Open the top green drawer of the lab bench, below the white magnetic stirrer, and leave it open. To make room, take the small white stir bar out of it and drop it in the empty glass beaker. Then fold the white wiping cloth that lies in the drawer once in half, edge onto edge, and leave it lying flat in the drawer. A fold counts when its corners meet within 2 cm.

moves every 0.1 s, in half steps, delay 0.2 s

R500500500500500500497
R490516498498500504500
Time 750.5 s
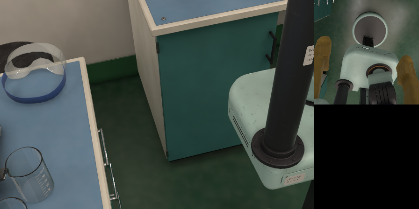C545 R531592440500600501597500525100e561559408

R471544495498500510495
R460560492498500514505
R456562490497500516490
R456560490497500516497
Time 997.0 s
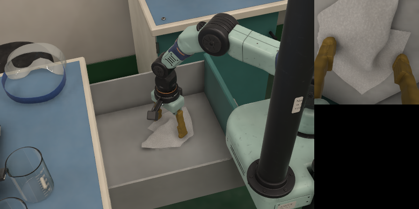C545 R493719448500600499427501569088e524624428

R504502495
R504502495
hold
hold
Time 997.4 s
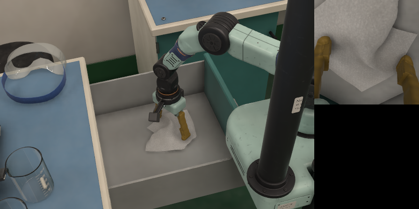C545 R494719447500600499427501569100e524624427

hold
R501488498
R501472498500502500500
R502462501
R505460503500504500500
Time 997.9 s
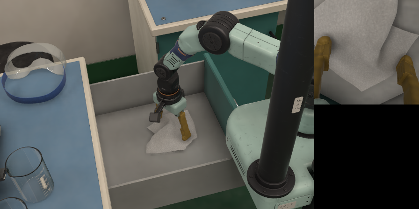C545 R495718446500600499427501569100e524623427

R509462504500508500500
R512464503500510500500
R514462504500512500500
R514460504498514499500
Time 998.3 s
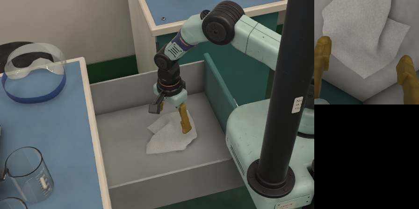C545 R496710447500600499430500571100e526616426

R515458505498516499500
R514458507500516500500
R516458508500516500500
R516460508501516498500
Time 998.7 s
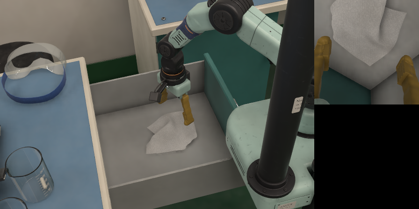C545 R498702448499600499437501578100e530609426

R514460507501518498500
R513464506500516500500
R509476504
hold
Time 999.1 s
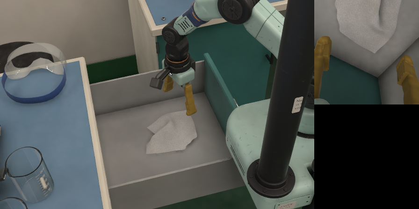C545 R502693449499600499447500585100e534603425

hold
hold
R484512492500506500491
R467524485500514500481
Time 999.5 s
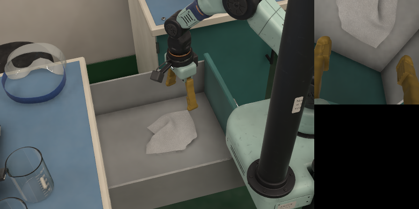C545 R503690450499600499450500587100e536601424

R460530481500516500500
R460530481500514500472
R462530482500514500500
R464528483500514500490
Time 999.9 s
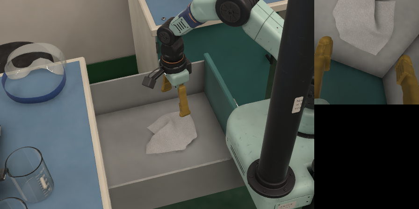C545 R497694447500600499457500590088e531605424

R467528482499514502500
R467530480499514502490
R470532484499514502500
R474534485500510500500
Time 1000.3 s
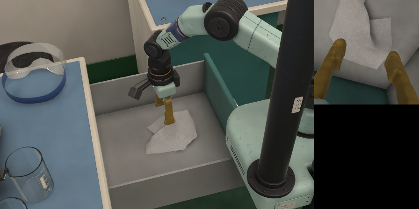C545 R490700443500600499466501594062e526612423

R478538490502508501500
R484540492501506503500
R491544496
R494542499
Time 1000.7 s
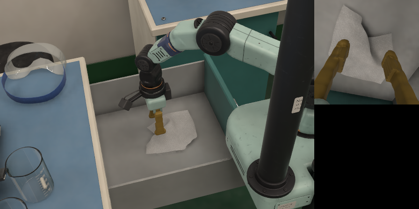C545 R484707440501600500474501597052e522620421

R497528501
hold
R500500500
hold
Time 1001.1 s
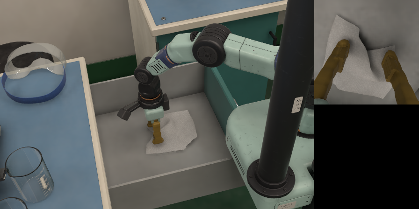C545 R483716440500600499475501597052e520627421

hold
R500502500
R502504501
R504506502
hold
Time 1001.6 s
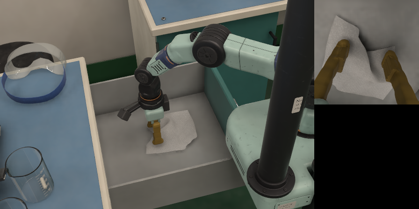C545 R483716440499600499475500597052e520627421

R502504501
R503504499
R503504499
R503504499
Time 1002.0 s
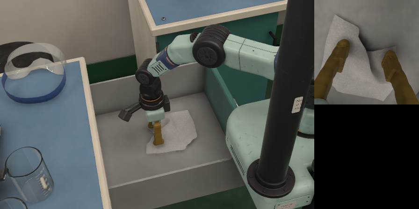C545 R483717440499600499475500597052e520628422

hold
hold
R500502500
R500504500
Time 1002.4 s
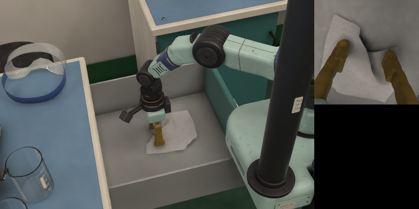C545 R484718440499600499475500597052e520628422

R500504500
hold
R500502500
hold
hold
